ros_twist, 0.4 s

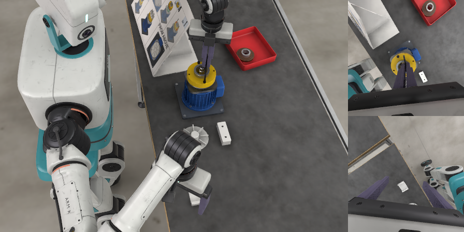R 320 -360 229, 0 0 -100, -83 55 0, 116. L 456 124 194, -1 0 -100, 98 -22 -1, 4. Base. Camera 256 -760 1212, 6 55 -83, 100 -9 1

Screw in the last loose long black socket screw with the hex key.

right_twist: {linear: {x: 0.000, y: 0.000, z: 0.000}, angular: {x: 0.00, y: 0.00, z: 0.00}}
right_gripper: {position: 0.116}
left_twist: {linear: {x: 0.024, y: -0.010, z: 0.000}, angular: {x: 0.00, y: -0.01, z: -0.51}}
left_gripper: {position: 0.000}
cmd_vel: {linear: {x: 0.000, y: 0.000}, angular: {z: 0.000}}
